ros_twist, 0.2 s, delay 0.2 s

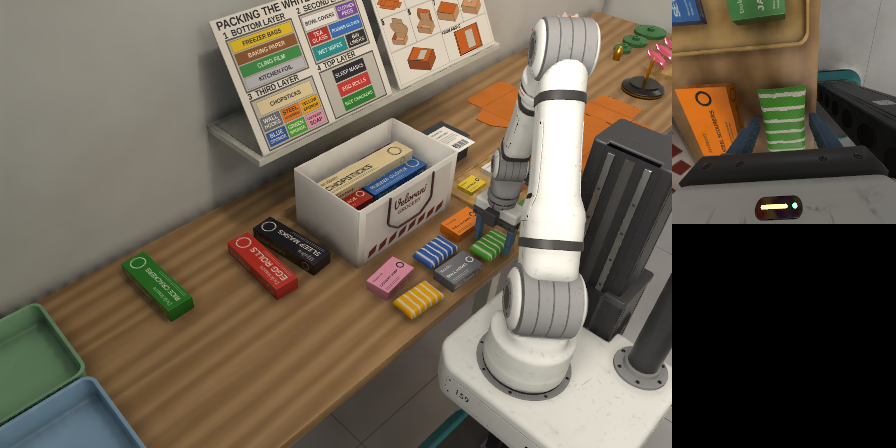R -249 -273 25, 0 0 -100, -2 100 0, 70. Base. Camera 741 243 986, -51 -56 -65, -74 68 0

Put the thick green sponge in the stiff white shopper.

twist: {linear: {x: 0.000, y: 0.000, z: 0.000}, angular: {x: 0.00, y: 0.00, z: 0.00}}
gripper: {position: 0.050}
cmd_vel: {linear: {x: 0.000, y: 0.000}, angular: {z: 0.00}}
